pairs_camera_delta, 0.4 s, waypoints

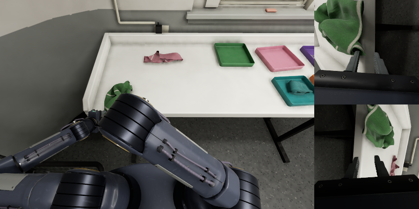R -130 69 780, -28 -32 91, -18 -91 -38, 36. L -309 64 858, 13 -23 96, -12 96 24, 33. Base. Head 0 56. Camera 749, 0 -56 -83

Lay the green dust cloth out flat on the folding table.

R: position x=+0 y=+0 z=+0 | L: position x=+1 y=-8 z=-6 rotation rx=+5.6 ry=+2.1 rz=+1.3 grip=-16 | base forward=+0 left=+0 turn_left=+0.0 | head pan=-0.1 tilt=+0.0
